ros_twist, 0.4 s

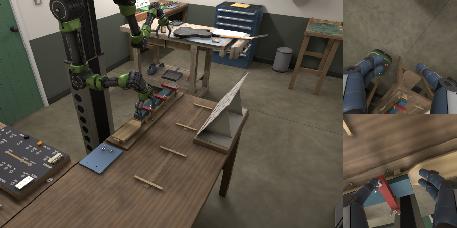R 439 -112 980, 0 0 -100, -25 -97 1, 86, tips 0 -55 145, 12 48 146, -12 48 147. L 79 701 1147, 0 0 -100, 87 50 0, 71, tips 0 45 145, 12 -43 146, -12 -44 146. Base. Camera 1129 -1089 1787, -39 72 -57, 88 48 2

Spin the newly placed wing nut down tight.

right_twist: {linear: {x: -0.017, y: -0.011, z: 0.002}, angular: {x: 0.00, y: 0.00, z: 0.00}}
right_gripper: {position: 0.071}
right_thumb: {thumb_x: 0.000, thumb_y: 0.010, thumb_z: 0.001}
right_index: {index_x: 0.000, index_y: 0.000, index_z: 0.000}
right_middle: {middle_x: 0.000, middle_y: 0.000, middle_z: 0.000}
left_twist: {linear: {x: 0.001, y: 0.000, z: 0.000}, angular: {x: 0.00, y: 0.00, z: 0.00}}
left_gripper: {position: 0.071}
left_thumb: {thumb_x: 0.000, thumb_y: 0.000, thumb_z: 0.000}
left_index: {index_x: 0.000, index_y: 0.000, index_z: 0.000}
left_middle: {middle_x: 0.000, middle_y: 0.000, middle_z: 0.000}
cmd_vel: {linear: {x: 0.000, y: 0.000}, angular: {z: 0.000}}
